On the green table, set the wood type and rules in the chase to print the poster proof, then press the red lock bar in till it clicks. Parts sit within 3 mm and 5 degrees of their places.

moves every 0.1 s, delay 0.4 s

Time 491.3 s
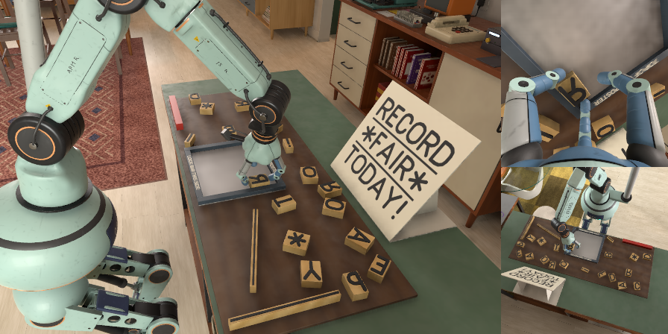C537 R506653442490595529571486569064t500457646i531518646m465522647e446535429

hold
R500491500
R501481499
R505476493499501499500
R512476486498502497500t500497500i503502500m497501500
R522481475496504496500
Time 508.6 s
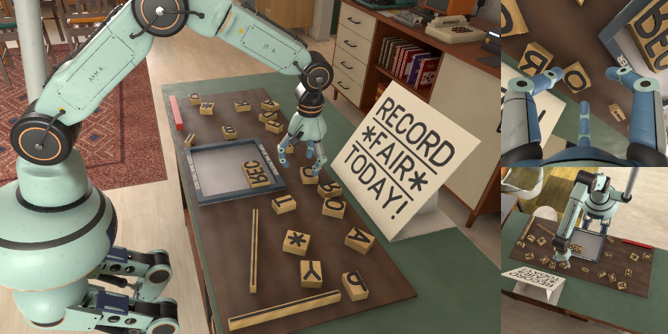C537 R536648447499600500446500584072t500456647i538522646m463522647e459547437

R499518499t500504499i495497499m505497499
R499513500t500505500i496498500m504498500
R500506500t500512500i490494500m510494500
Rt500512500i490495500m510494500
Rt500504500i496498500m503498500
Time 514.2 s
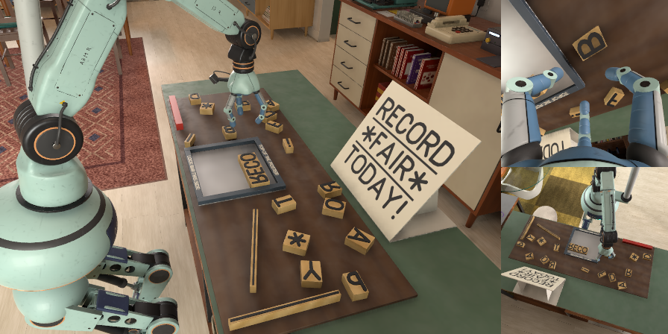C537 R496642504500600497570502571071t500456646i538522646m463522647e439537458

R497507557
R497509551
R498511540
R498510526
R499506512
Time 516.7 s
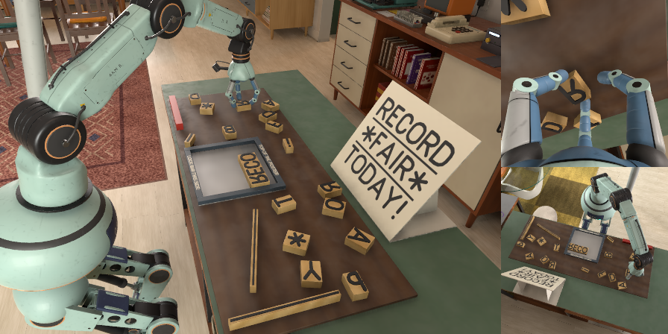C537 R494655552500600500569500572050t500464646i525514645m471518646e444563485

R502487450
R502493442
R502497438
R502499436
R502500436m505491498
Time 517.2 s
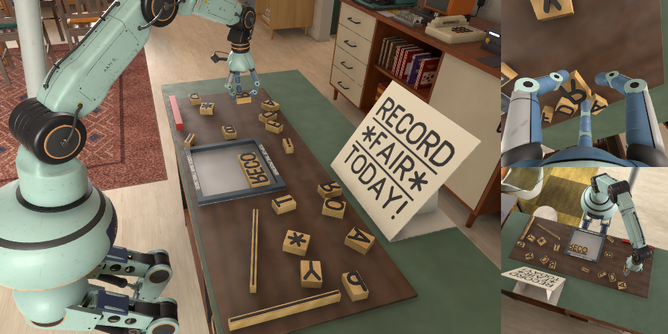C537 R494644540500600500569500572048t500465647i523513644m471519647e442549474

R502501437
R502502437
R502505439
R502508447
R502509460
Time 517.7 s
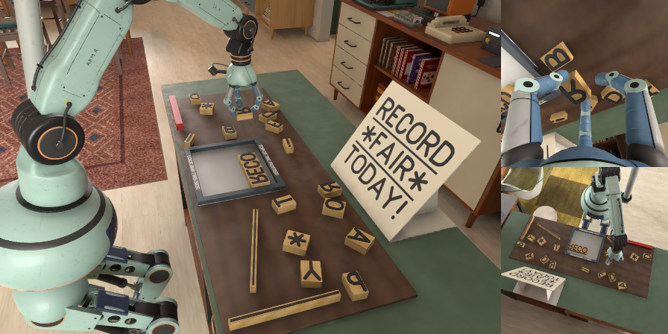C537 R495643506500600501569499572049t500465647i523513644m471519647e437535455

R501509474
R500506488
R500502496
hold
R501500500499500500500
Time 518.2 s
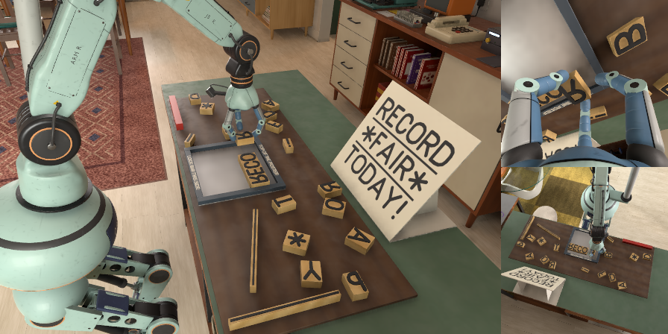C537 R496646478500600501569499572049t500465647i523513644m471518647e435530445

hold
R500500501
R500501501
R500506502499500500500
R500512503498501500500
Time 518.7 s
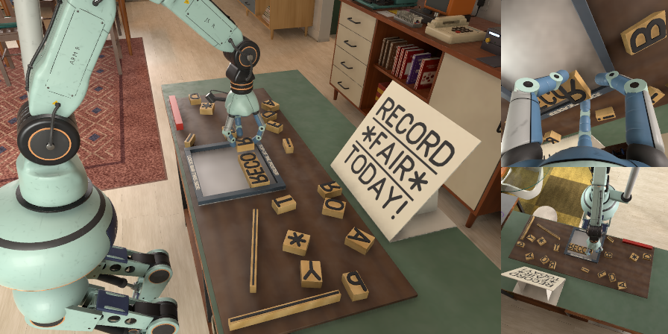C537 R496647476500600500569500572049t500465647i523513644m471518647e435530445

R500514501498501500500
R501513498t500505499m504494499
Rt500502500m501498500
R500502499t500499500i501501500m499500500
Rt500497500i503502500m497501500
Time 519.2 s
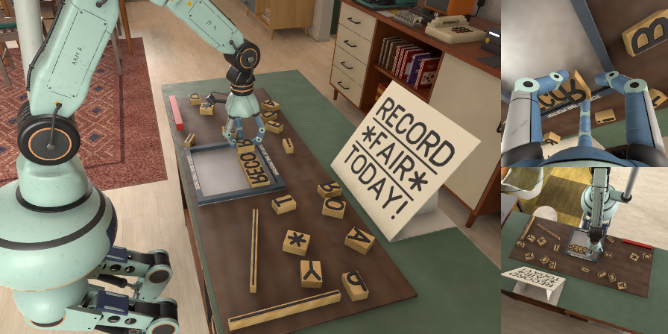C537 R496651477500600498570502572049t500465647i523513644m471518647e438532447

R500500500t500495500i505503501m496502500
Rt500494499i509505501m494502499
Rt500497500i509505502m496501500
hold
Rt500501500i504502501
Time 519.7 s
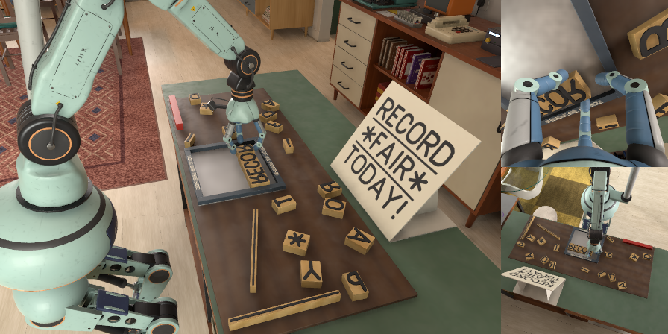C537 R496653477500600497570502571053t500462647i525515645m469520647e439533447

hold
hold
R500490500
R500481501
R502476508501498500500
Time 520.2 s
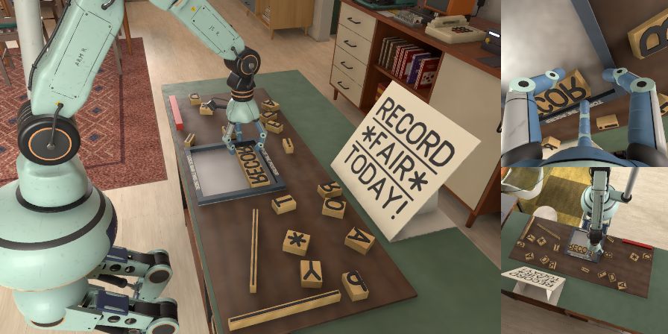C537 R496653477500600497570502571066t500459647i534520647m464521647e439533447

R505477518502495501500t500497500i503502500m498501500
R510482532503491501500
R514490543504488502500i503502500
R517496551505486502500
R517500555506485502500
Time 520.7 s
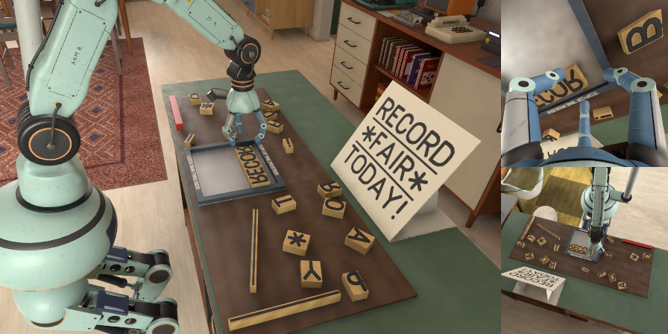C537 R497644480500600499567501574066t500459647i535520647m464521647e435531446

R518503556506484502500
R518506555506485503500
R517508554505485503500
R515510549505487503500
R511511536504491502500
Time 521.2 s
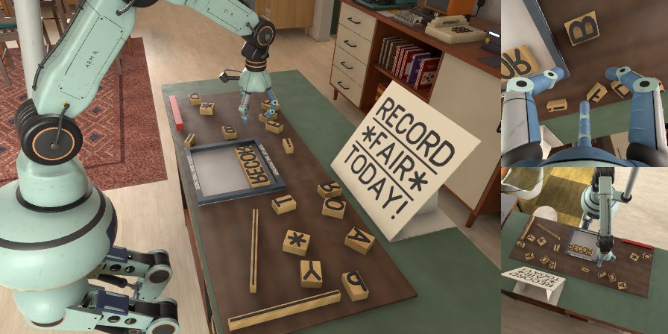C537 R506642508495600507546496589071t500456647i538522647m462522647e445541458

R508511524503493501500
R504507511
hold
hold
R500500500
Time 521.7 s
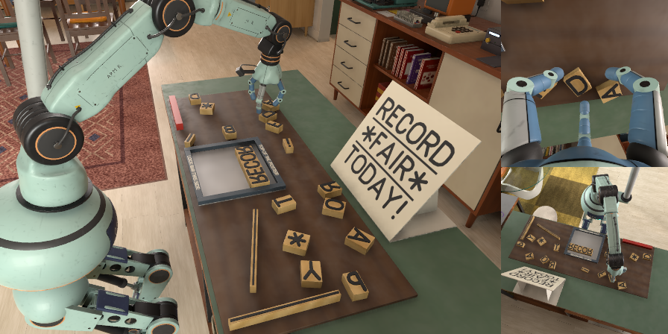C537 R512647530488599511526492596071t500456647i538522647m462522647e455560471

R500502500
R501509500
R501517499m501499500
R500518499t500504499i495497499m505497499
R500512499t500505500i496498500m504497500
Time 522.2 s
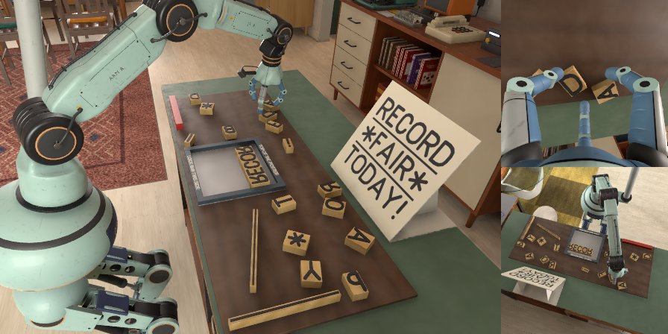C537 R513648531488599512526491596071t500456647i538522647m462522647e455561471

R500505500t500512500i490494500m511494500
Rt500511500i490494500m510494500
R500500500t500505500i496498500m503498500
Rt500501499i499499499m503496498
Rt500503498i499499499m505494497
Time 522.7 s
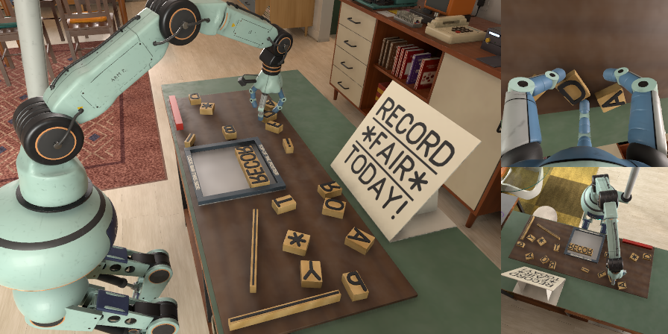C537 R513655531488598512526491596060t500462646i533519646m467519647e456563472

R500499500
R500491500t500508499i495497499m507493498
R499481499
R496476491500503500500
R492476481500506500500
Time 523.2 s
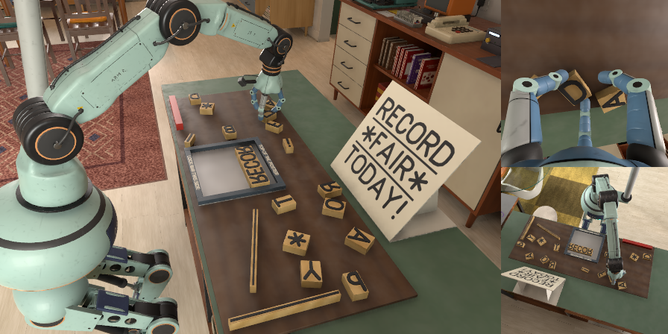C537 R513655531488599512526491596052t500464646i527516645m471518646e456563472

R486480466500511500500
R480487453500515501500m506491498
R476494445500517501500
R474500442500518500500
R474505443499519500500
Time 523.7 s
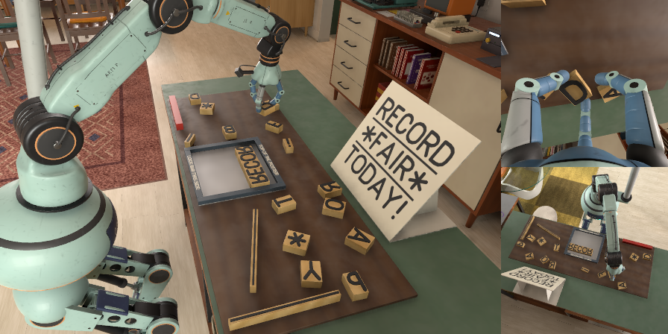C537 R509643522489599513535491593048t500465647i523513645m471519646e451551465

R477508448499517501500
R483510461499512501500
R489509476499508501500
R495506488
hold
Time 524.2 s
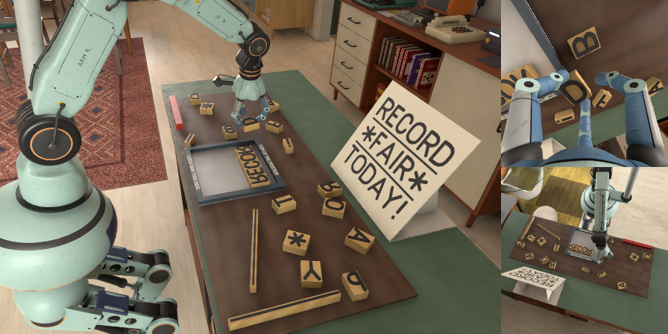C537 R496644492495598517564490576048t500465647i523513645m471519647e437532447

hold
hold
R500506500498501500500
R499511500497502500500t500507498m505490498
R500509499498502500500
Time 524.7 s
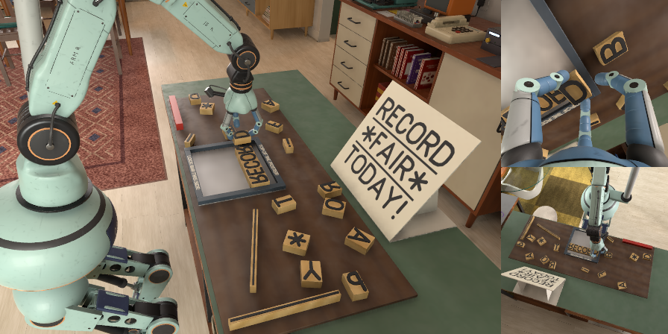C537 R493646486495598517569491572048t500465647i523513645m471519647e435530444

R501503498
R501501498
R500502499
R500504500
R500506500
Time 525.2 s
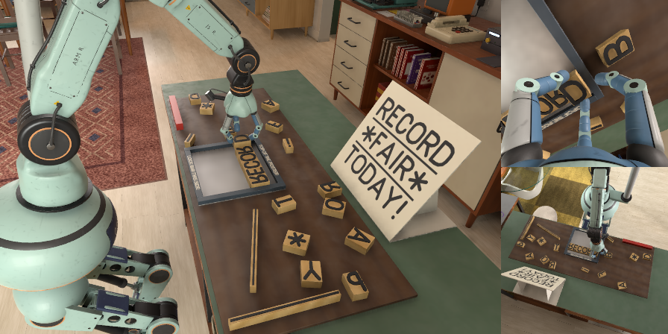C537 R493650485495599514571494570049t500465647i523513645m470518647e437531446

R500507500
R500508500
hold
hold
R500500500
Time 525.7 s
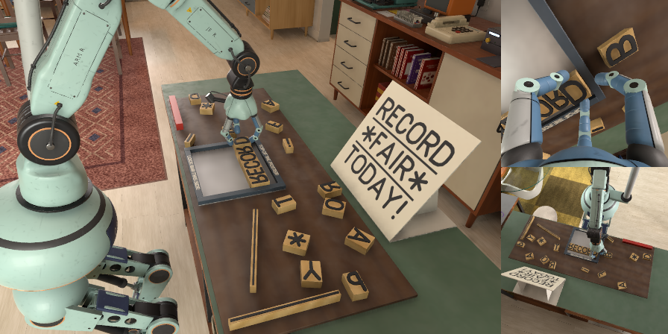C537 R493652485495599514571493570049t500465647i523513645m470518647e438532446

hold
Rt500505499m505493499
Rt500502500m502498500
Rt500499500i501501500m499500500
Rt500497500i503502500m497501500
Rt500495499i505503500m495502499
Rt500494499i510505501m494503499
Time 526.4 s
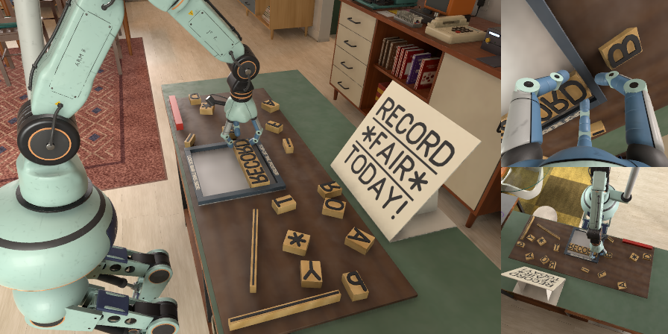C537 R493654485495599514571493570049t500465647i523513645m469519647e439533446

Rt500496500i509505502m497501500
Rt500499500m499500500
R500498500i504503501
R500490500
R500482499
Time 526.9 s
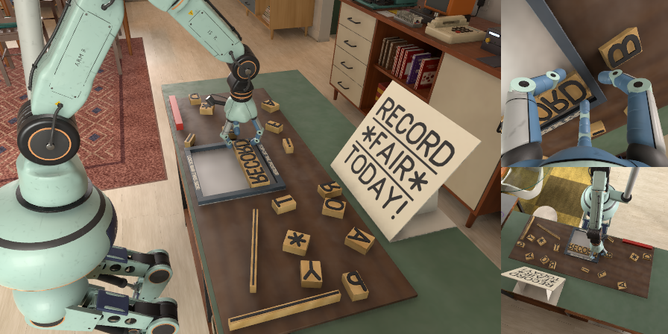C537 R493654485495599514571493570062t500459646i530517645m464521647e439533446

R501477491500502500500
R502476481499505500500t500506500i495497500m505497500
R504483465498508500500t500512500i490494500m511494500
R505489451498511500500t500509500i493496500m508496500
R506495443498514500500t500504499i495497499m506497499
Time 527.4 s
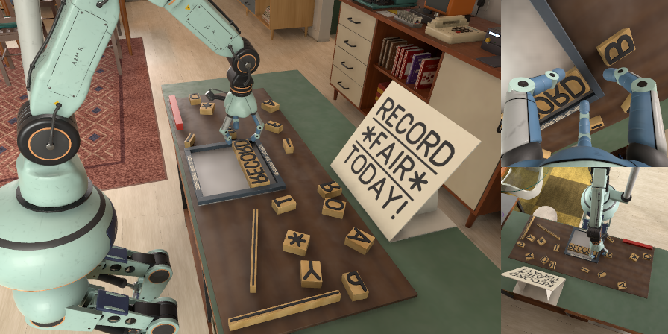C537 R494647484496599514572493570067t500459647i535520647m464521647e435530444

R507499439497515500500t500503500i497498500m503498500
R508502437496514500500t500503499i496498499m504497499
R508503439496514500500t500502500i498499500m502499500
R507503438496515500500t500502500i496498499m504497499
R507503436496515500500t500499500i501500500m499500500
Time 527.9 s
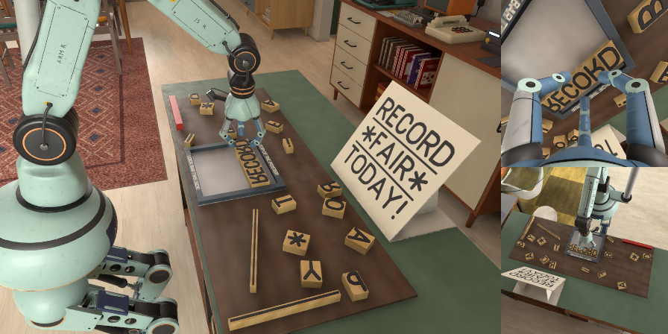C537 R496641457499599512585495553046t500469646i527516646m473516646e430526435

R507502437496514500500t500502499i496498499m504498499
R508502439497514500500t500500501i502501501m499501501
R508504438497515500500t500500501
R508506439496515501500i502501501m498501501
R507509442496514501500
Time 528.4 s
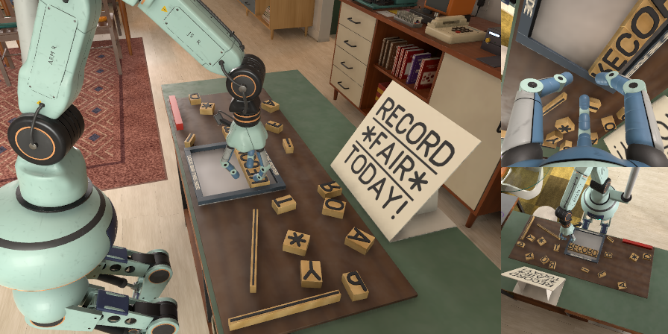C537 R500642423501600506596497528040t500471646i524514646m476514646e431526428

R507511446497512501500
R505511460497509500500
R504511474498506500500
R502507487498503500500
hold
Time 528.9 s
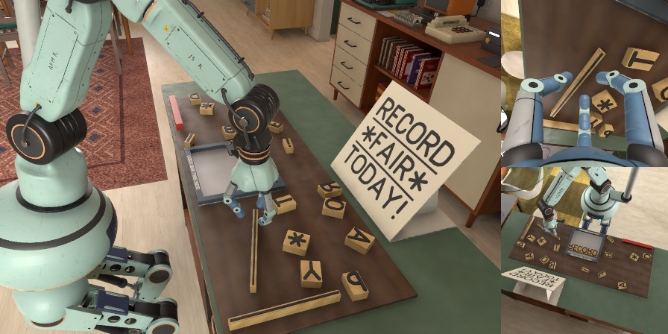C537 R504645394501600502600499504041t500471647i525514647m475514647e438529420

hold
R500500501500500500500
R500502500
R500509500
R500516500t500501500m501500500
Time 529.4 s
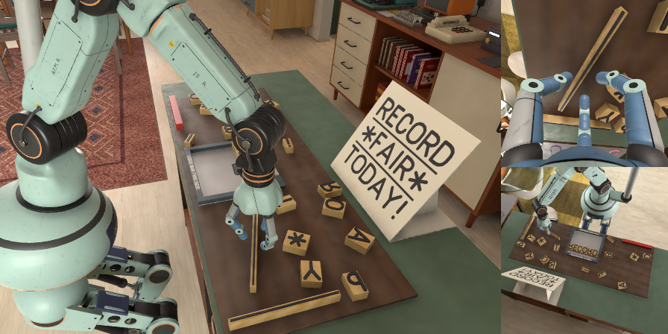C537 R505649384500600500600500497041t500471647i525514647m475514647e442533415

R500516500t500505498i495497498m505497498
R499513500t500505500i496497500m504497500
Rt500512500i490494500m510494500
R500502500t500510501i491495501m509495501
Rt500512500i490494500m510494500
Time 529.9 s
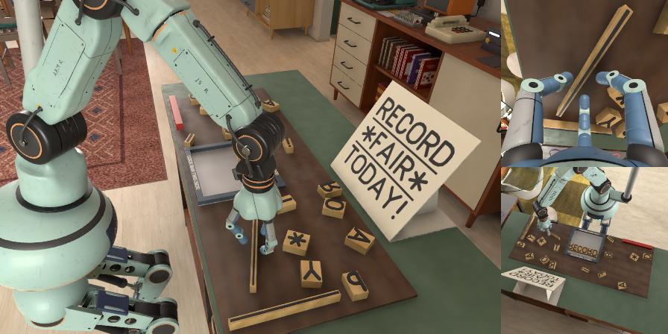C537 R505654384500600500600500497039t500472646i524514646m476514646e445535414

Rt500503499i496498498m504498498
Rt500506496i493495495m508495495
Rt500511493i489492492m512492491
Rt500513493i489492493m511491493
R500498500i490492494m510492494
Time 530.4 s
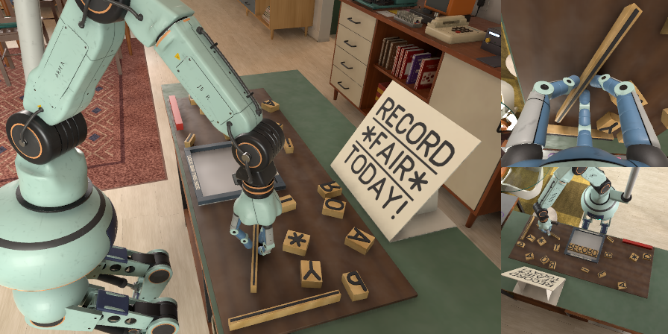C537 R505656384500600500600500497016t500484648i513509647m487509647e446536414

R500490500t500513494i493492496m506492496
R499481501i494492496
R497476509500499500500i495492496m505491496
R495476519500498501500
R493481535500496501500
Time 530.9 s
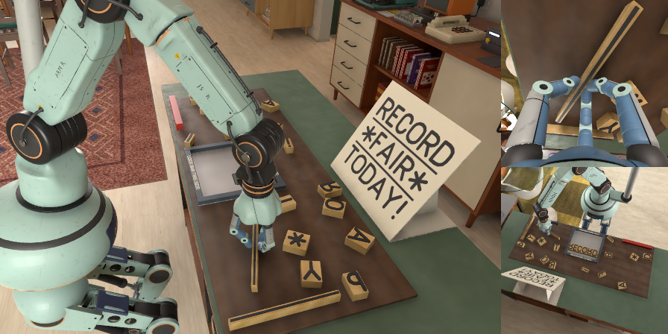C537 R505654384500600500600500497007t500484646i507507643m494507643e445535414

R490487548500494501500
R487493557500493502500
R486497561501492502500t500514493i496491496m504490496
R486499561501492502500
R486500561501493502500
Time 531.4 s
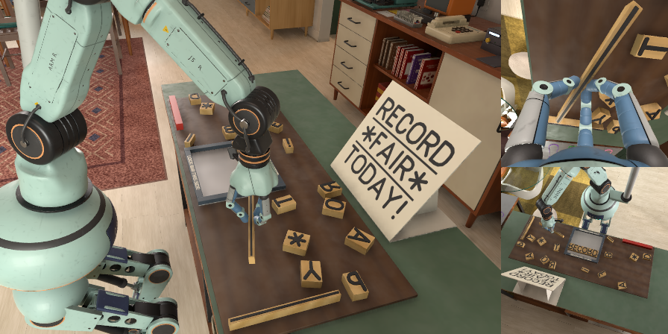C537 R501643398499600499600501503007t500484646i507507643m494507643e436528422

R486502562501492502500
R486503561501492502500
R487506558500493502500
R488508553501494502500i497490496m503490496
R491510540501495501500
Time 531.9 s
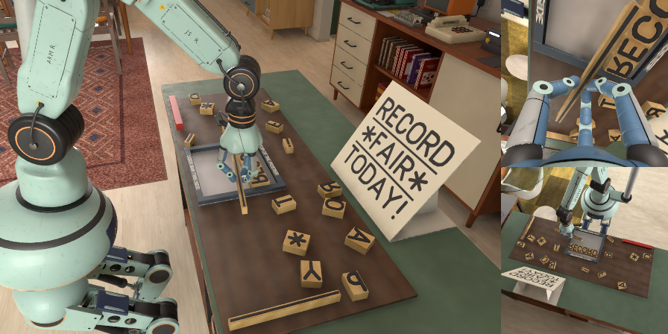C537 R494643428496600499599504515007t500484646i507507643m494507643e429525430

R494510526501497501500
R497507513501498501500
Rm502490496
hold
hold
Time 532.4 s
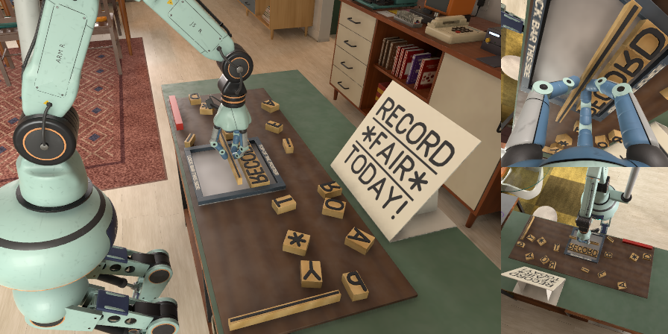C537 R488647456494600497596506527007t500484646i507506643m494507643e430526438

R500502500502501501500
R501504500504501502500i498490497m501489497
R501509499
R500513499
R500510498t500513494i492493494m508493494
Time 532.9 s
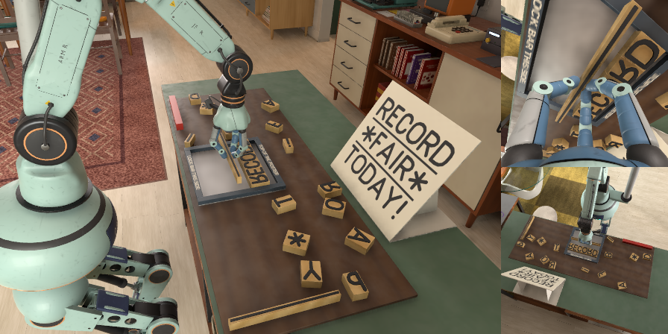C537 R488648457493600499596507528007t500484646i507506643m494506643e431527438

R501505497499500500500
R500506499497500499500
R500509502495500498500
R500507502
hold
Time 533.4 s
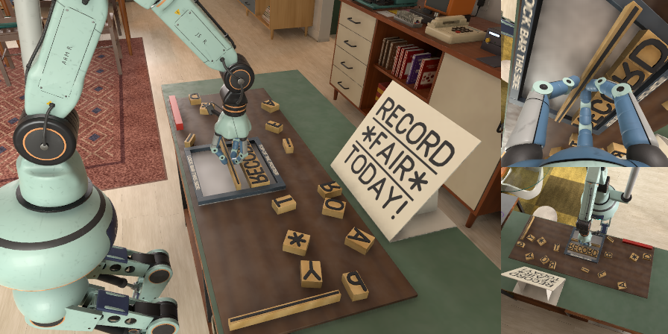C537 R488653456492600501596508527007t500484646i507507643m494507643e434528438

hold
hold
Rt500507497i497496497m503496497
Rt500499500i499500500m501500500
Rt500498500i502501500m498501500
Rt500496499i504502500m496502500
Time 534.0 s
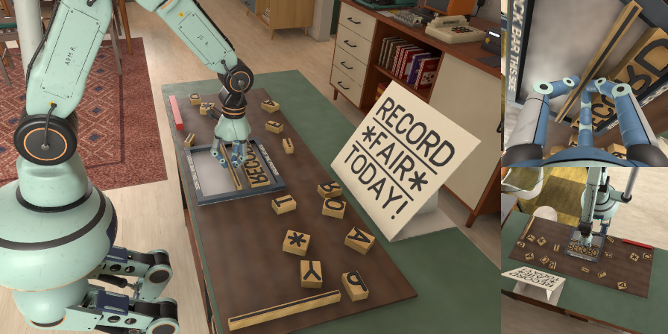C537 R488655457493600497596507527007t500484646i506507643m494507643e435529440

Rt500494500i508504501m491504501
Rt500494500i510504502m489504502
Rt500497501i509503503m490503503
Rt500499500i506502502
R500495500i504501502
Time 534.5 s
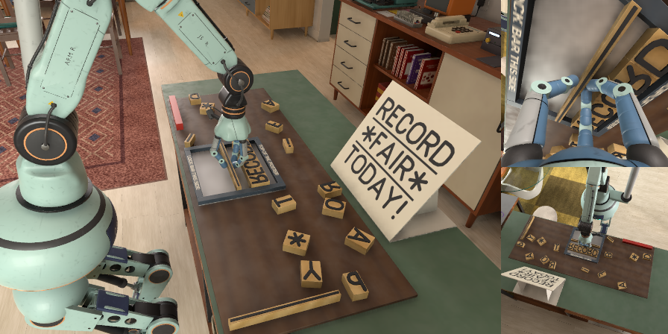C537 R488655457493600497596507527013t500480646i509508643m492508643e435529440

R500486500m498500501
R500480500499496499500t500489500i512506501m489506501
R500481500498487497500t500477500i521511500m479512500
R499487500497474493500t500470500i529516500m471517500
R499494500497461489500t500476499
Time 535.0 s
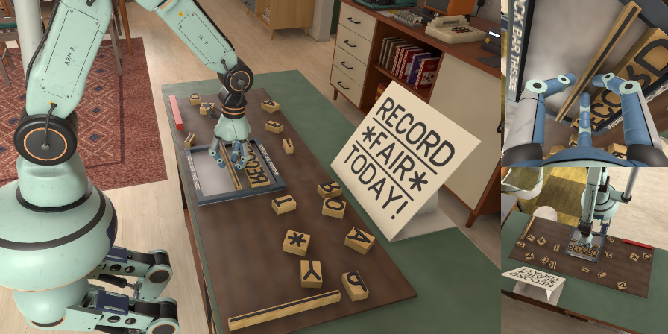C537 R488654457493600497596507527030t500476647i519512646m481512646e434528439

R499497500499453487500
R499498500501449486500t500495500i505503499m495503499
R499501499502456488500
R500507499502469492500
R501514499501483496500
